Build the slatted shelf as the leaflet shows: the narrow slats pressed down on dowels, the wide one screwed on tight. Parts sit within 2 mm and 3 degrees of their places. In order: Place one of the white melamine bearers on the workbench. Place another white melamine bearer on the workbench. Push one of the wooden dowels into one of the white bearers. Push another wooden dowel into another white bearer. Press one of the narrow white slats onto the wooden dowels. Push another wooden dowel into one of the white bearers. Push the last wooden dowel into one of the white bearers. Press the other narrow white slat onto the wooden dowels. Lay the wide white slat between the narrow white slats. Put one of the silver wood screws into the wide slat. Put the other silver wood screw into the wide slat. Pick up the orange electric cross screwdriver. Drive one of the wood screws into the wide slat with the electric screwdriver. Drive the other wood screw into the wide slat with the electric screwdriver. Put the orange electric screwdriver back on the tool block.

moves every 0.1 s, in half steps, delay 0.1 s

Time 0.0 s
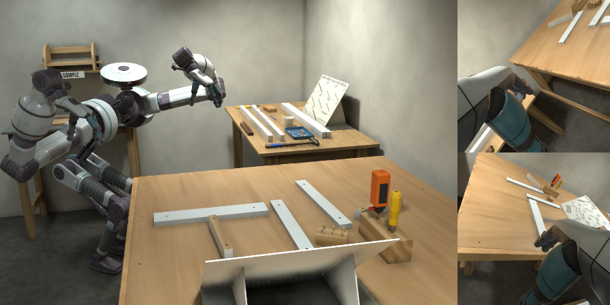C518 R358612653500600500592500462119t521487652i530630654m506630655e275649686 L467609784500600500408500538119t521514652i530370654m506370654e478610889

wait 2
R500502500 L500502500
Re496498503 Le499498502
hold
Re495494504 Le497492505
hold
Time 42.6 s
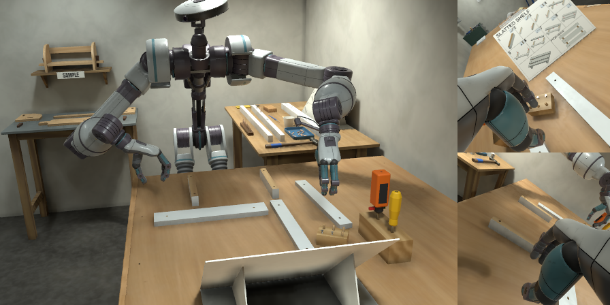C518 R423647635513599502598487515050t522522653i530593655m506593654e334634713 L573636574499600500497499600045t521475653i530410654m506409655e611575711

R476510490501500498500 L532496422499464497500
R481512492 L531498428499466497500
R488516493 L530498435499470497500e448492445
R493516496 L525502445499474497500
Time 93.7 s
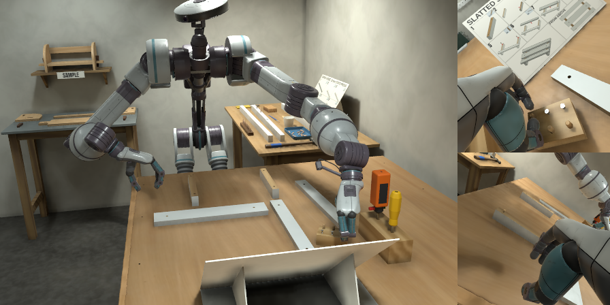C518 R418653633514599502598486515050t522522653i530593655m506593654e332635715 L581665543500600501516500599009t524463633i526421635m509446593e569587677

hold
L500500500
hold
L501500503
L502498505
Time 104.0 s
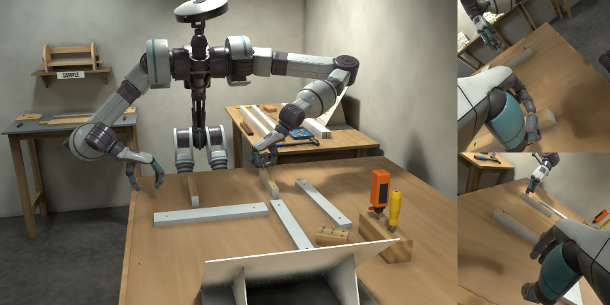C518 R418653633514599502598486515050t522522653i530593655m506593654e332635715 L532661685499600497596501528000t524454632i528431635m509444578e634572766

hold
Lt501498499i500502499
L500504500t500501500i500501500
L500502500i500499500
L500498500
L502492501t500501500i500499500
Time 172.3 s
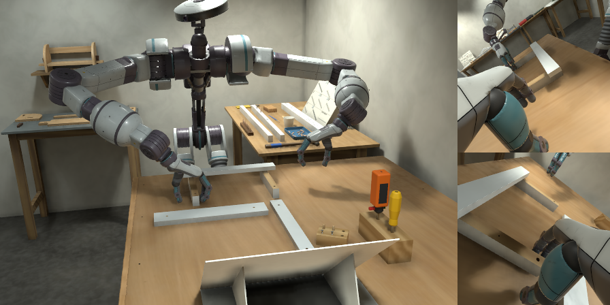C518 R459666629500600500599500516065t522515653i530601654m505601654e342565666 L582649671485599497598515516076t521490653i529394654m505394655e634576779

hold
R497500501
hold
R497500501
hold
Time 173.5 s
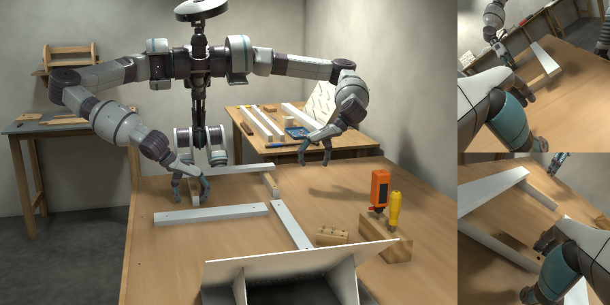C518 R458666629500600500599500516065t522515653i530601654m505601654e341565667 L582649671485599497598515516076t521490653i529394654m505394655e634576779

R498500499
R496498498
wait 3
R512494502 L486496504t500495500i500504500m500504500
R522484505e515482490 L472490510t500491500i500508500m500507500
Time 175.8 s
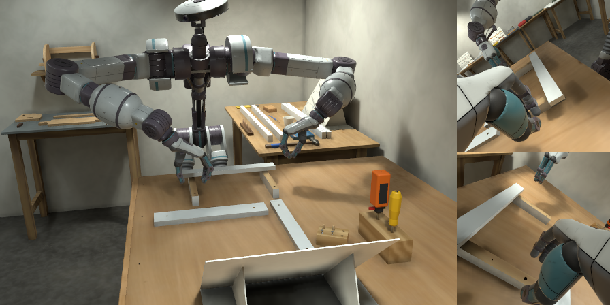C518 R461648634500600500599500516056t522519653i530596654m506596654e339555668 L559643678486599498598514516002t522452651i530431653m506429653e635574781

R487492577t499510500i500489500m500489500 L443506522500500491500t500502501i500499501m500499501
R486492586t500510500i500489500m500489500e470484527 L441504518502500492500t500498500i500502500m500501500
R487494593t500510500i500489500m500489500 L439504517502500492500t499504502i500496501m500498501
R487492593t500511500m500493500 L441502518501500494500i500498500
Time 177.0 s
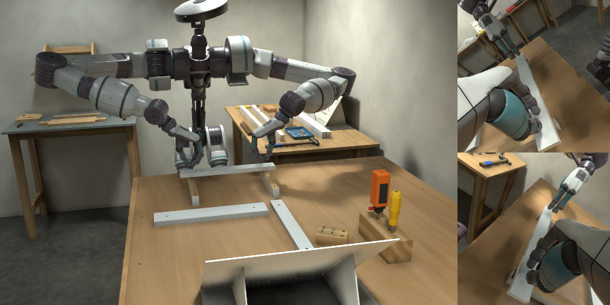C518 R455647676500600500599500516004t522546653i530570654m506571654e326550680 L532648687500600501599500516008t521456653i530428654m506428655e632585771

R499504502
hold
hold
L500500500
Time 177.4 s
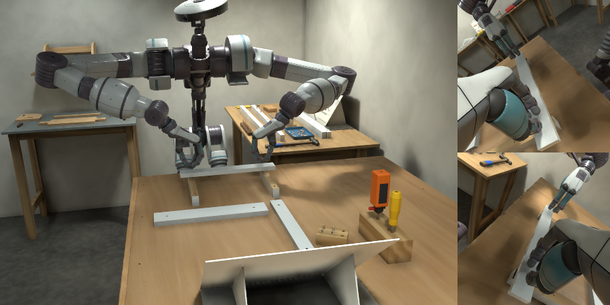C518 R455648676500600500599500516008t521544653i530572655m506572654e326550680 L532648687500600500599500516008t521456653i530428654m506428655e632584771

R503506499 L500506500
R504514500 L497514501
R504518500 L497518501
R503518499 L498516499
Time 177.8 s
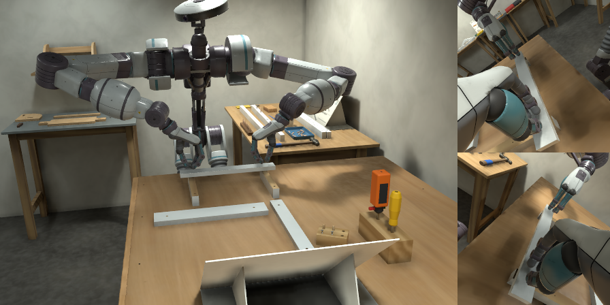C518 R455650676500600500599500516008t521544653i530572655m506572654e327550679 L532650687500600500599500516008t521456653i530428654m506428655e632585771

R503514499 L498514499
R502512501 L498514499
R502510501 L500512500
R500512500 L502512501
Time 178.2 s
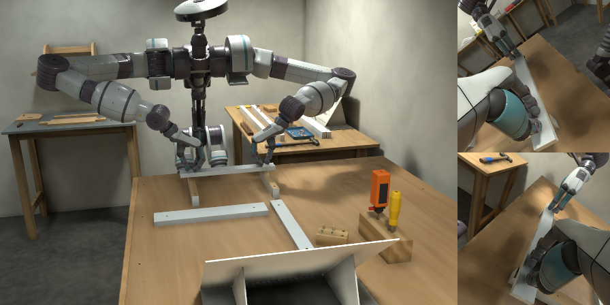C518 R456652676500600500599500516008t521544653i530572655m506572654e328552678 L532652687500600500599500516008t522456653i530428654m506428655e632586771

R498514499 L500514500
R498516499 L500516500
R498516499 L500518500
R498518499 L500520500
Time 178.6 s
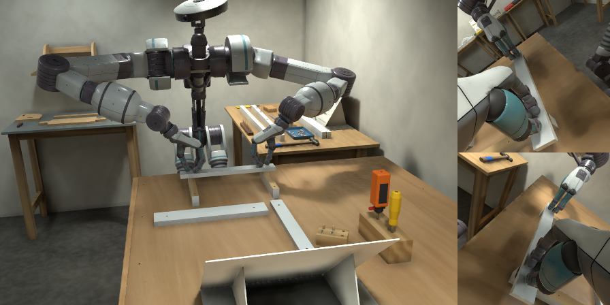C518 R456653676500600500599500516008t521544653i530572654m506572654e328553678 L532653687501600500599500516008t521456653i530428654m506428655e632587771

R498520499t501500500 L500522500
R498524499t501500501 L500524500i501500501
R498524499 L500526500
Ri500501500
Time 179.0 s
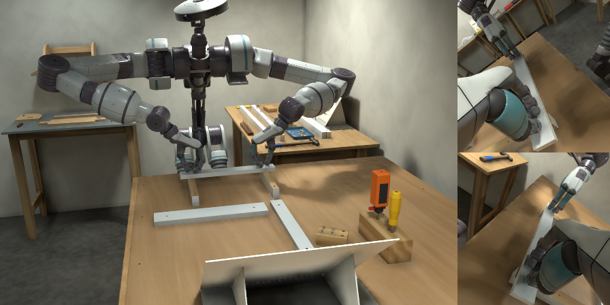C518 R456654676500600500599500516008t521544653i530572654m506572654e328553678 L532654687501600499599499516008t521457653i530429654m506428655e632587771

Lt501500500i500498501
Rt502499500
Rt502499501
R498520499 L503522499i500496501
R498512499t503499501i499501501 L503514499t502499501
R501504498 L503504499
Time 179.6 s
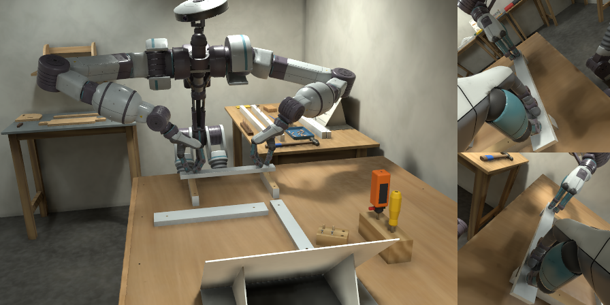C518 R456654676499600500599501516007t520545653i530572654m506572654e328553677 L532654687500600500599500516008t520457653i530430655m506428655e632587771

R501496498 L501494498i501496501
R500486500t503498500 L500480500t502500500
R500476500t500499500i501500500 L498460499i500500499
R500468500t499500500 L500446496500498500500t499500499i499502499
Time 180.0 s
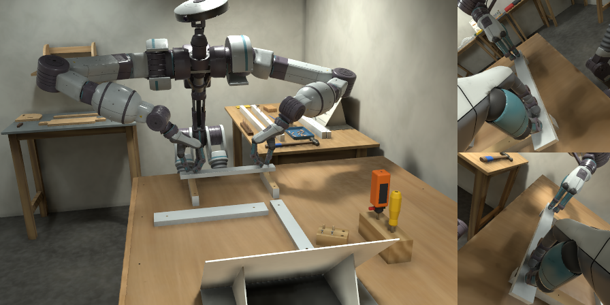C518 R456652675500600500599500516009t523543654i529573655m506572654e327553678 L532652687500600500599500516009t522456654i530426655m506428655e632586771

R501464498t498501500e497478505 L506440485500494500500
R495466488 L516450461500484500500i500501500
R487472473501500498500 L528468431502474501500
R481480458 L531486412502468501500e495510470
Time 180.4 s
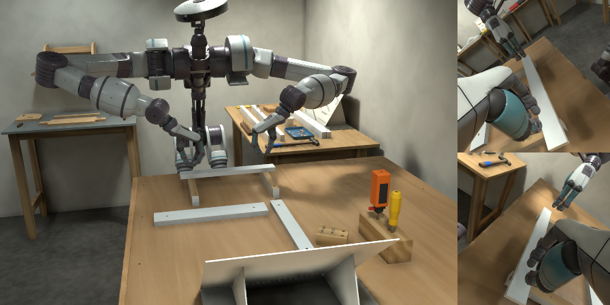C518 R456645675500600500599500516008t522544654i530573655m506572654e326549680 L533640683500600499598500521008t522456653i530427655m506428655e632583770

R476490447502500496500 L530496409500464500500
R475496439500500496500 L529498411498464499500
R474500439500500496500 L527498410498464499500
R476502438500500496500e494508506 L526496408498464499500
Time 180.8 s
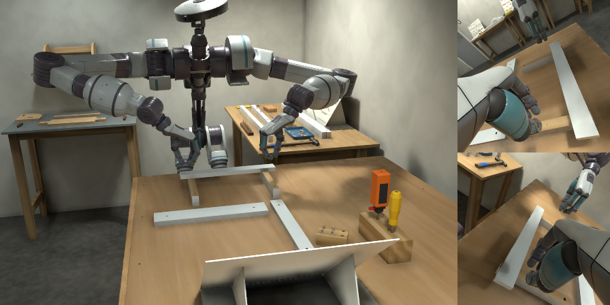C518 R451642664503600501599497516008t522544654i530573655m506572654e322550684 L539638665500600501590500544008t521456653i530428655m506428655e631586764

R476506438502500496500 L531498408498462499500e489516460
R476506435502500496500 L533498409498462499500
R474502434500500496500 L532494406498462499500
R470504437500502496500 L527498406498464499500
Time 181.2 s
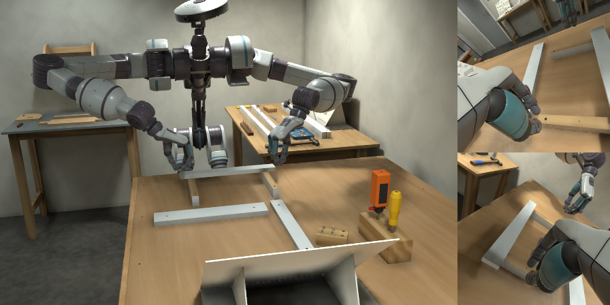C518 R446642651506600501599494516008t522544654i530573655m506572654e321552685 L546637646499600501575500566008t521456653i530428655m506428655e628590755

R469502438500502496500 L528496404496464498500
R471502439500500496500 L528494404496464498500
R475504437e506508494 L532496406498462499500
R476504435499500497500 L534496407499462497500
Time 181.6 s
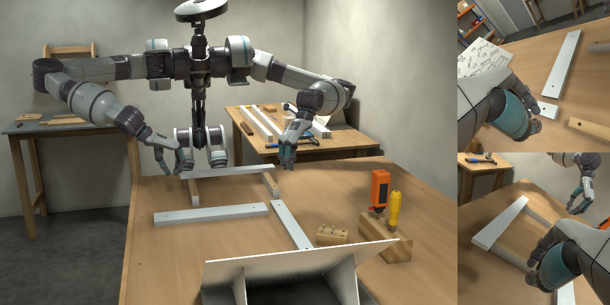C518 R440643638509600502598490516008t522544654i530573655m506572654e320556686 L552636627499600501556500583008t521456653i530428655m506428655e624595744

R477506433500500496500 L534492405497464496500
R474508434500500496500e511514488 L532496406496464498500
R476506435500500496500 L531496408498462499500
R476502438500500496500 L532498410499462497500e467502437
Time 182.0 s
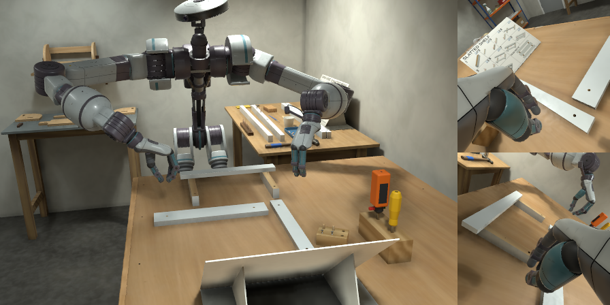C518 R435644625512599502598487516008t522544654i530573655m506572654e322559684 L558634607499600501532500595008t521456653i530428655m506428655e618597732

R474502439 L533496409497464496500
R472500438499502497500e515506485 L532496410497464496500
R472502438500502496500 L531498412496464498500
R474506443500500496500 L531500412497462496500
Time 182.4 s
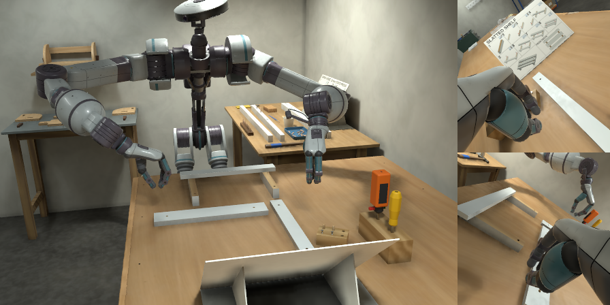C518 R430644612515599503598484516008t522544654i530573655m506572654e325561681 L565634588499600501506499600008t521456653i530428655m506428655e610598719

R476508447500500496500 L530502409499462497500
R481510451e519508481 L529496407499464497500
R485512456 L529498411497466496500e445482428
R489518469500500500500 L526500421497470496500
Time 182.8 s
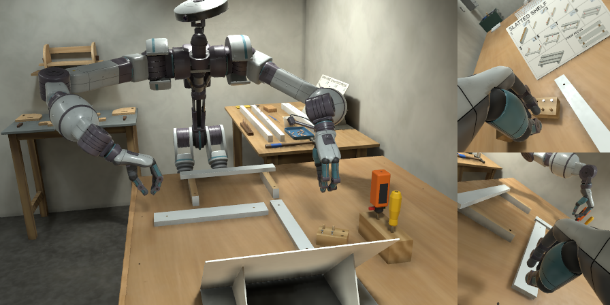C518 R425645600519598503597481515008t522544654i530573655m506572654e329564677 L571633570499600501480498598008t521456653i530428655m506428655e599597704

R493526483 L525504432497474496500
R496530495 L516512452497480496500
R497526501 L509524475
R501516503498500499500 L502524492496496498500
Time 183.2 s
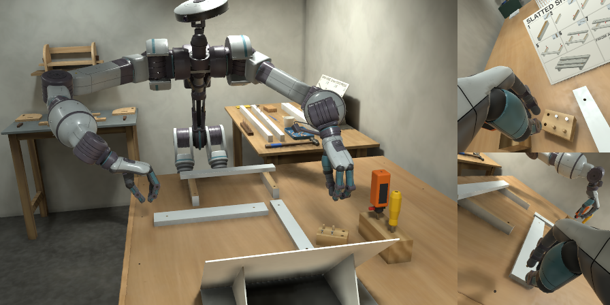C518 R423650596519598504597481515008t522544654i530573655m506572654e331567675 L576634556499600501462499592008t521456653i530428655m506428655e588594692

hold
hold
hold
L500502500
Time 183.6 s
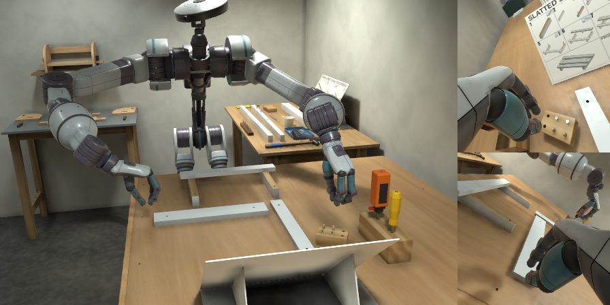C518 R423652596519598503597480516008t522544654i530573655m506572654e331568675 L577637555500600500460500592008t521456653i530428655m506428655e587595692

hold
hold
R500500500 L502502501
hold
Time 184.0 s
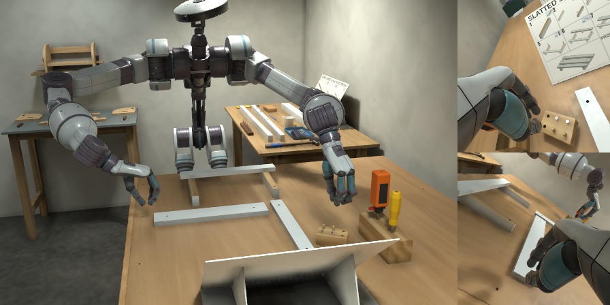C518 R423652596519598503597480515008t522544654i530573655m506572654e331568675 L577637555500600499460500592008t521456653i530428655m506428655e587595692

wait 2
Lt500502501i500497501m500500499
Lt500514503i499483504m500508493
Lt500534503i496463503m502520470
Lt500548499i495452498m502518452
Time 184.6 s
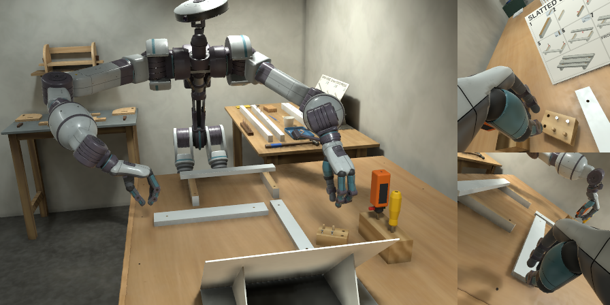C518 R423652596519598503597480515008t522544654i530573655m506572654e331568675 L577637555500600499460500592019t521464655i530417658m506433650e587595692

Lt500542496i493461494m502507452
Lt500527496m501500472
hold
Lm500499495
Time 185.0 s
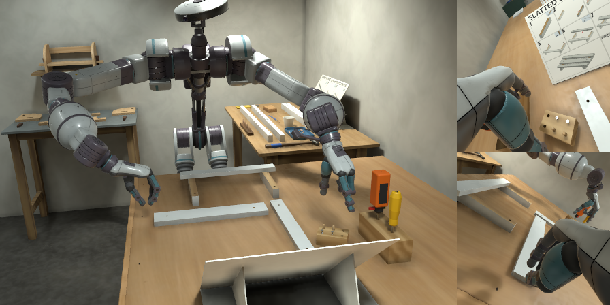C518 R423652596519598503597480515008t522544654i530573655m506572654e331568675 L577637555500600499460500592082t521511652i522371653m508447597e587595692

hold
hold
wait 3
Lt500498501i499503501
L501506498t500491502i499511502
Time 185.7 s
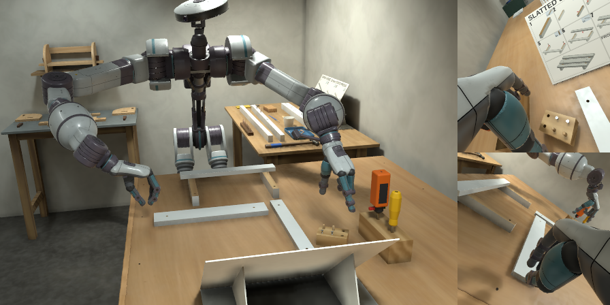C518 R423652596519598503597480515008t522544654i530573655m506572654e331568675 L577637555500600499460500592085t521513652i522371653m508445593e587595692

L499514497t500487502i500514502
L501518498t500486501i500514501
L500520500t500490500i500511500
L500522500t500491500i500510500
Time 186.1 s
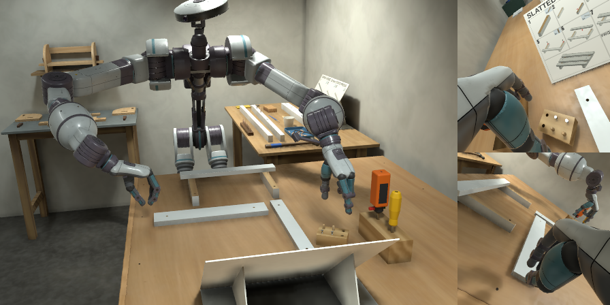C518 R423652596519598503597480515008t522544654i530573655m506572654e331568675 L577640554500600500460500592063t521499654i521387655m508445593e587596692

L498524499t500491499i500510495
L500524500t500491498i501510490
L500526500t500491492i502510485
L498526499t502491486i503509485
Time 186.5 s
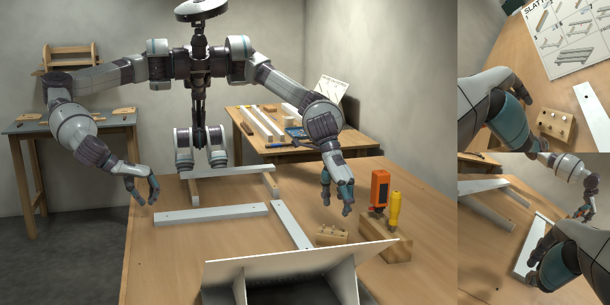C518 R423652596519598503597480515008t522544654i530573655m506572654e331568675 L577645554500600500460500592044t521488652i522401647m508445593e586598692

L497524501t503490482i503509490
L497524501t502493487i502509496
L499524502t500492493i501510499
L500522500t500491498i500505500e498500499
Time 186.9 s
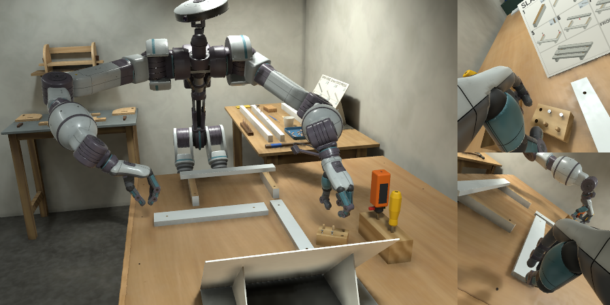C518 R423652596519598503597480515008t522544654i530573655m506572654e331568675 L576650554500600500460500592026t524476634i525414635m508445593e585600693

L501518498t500491499i500505500
L501514498i500504500
L500518500t500494500
L500514500t500503500i500501500
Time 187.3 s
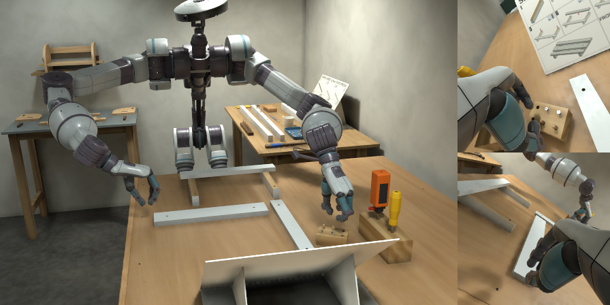C518 R423652596519598503597480515008t522544654i530573655m506572654e332568675 L576654554500600500460500592013t524466633i526420635m508445593e585601693

L500512500t500500499i500504499m500500497
L500510500t500501500i500501500m500501500
L501508498t500497500m500500501
L500504500t500496501
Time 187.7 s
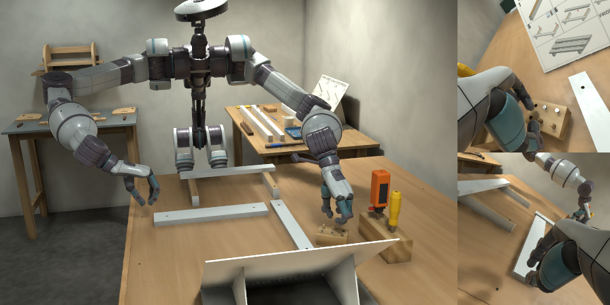C518 R423652596519598503597480515008t522544654i530573655m506572654e332568675 L577657554500600500460500592011t524466633i526423635m508446592e584602693

L500504500t500499500i500501500m500499500
Li500499500
Lt500501500i500501500
Lt500498500i500499500m500500501
hold
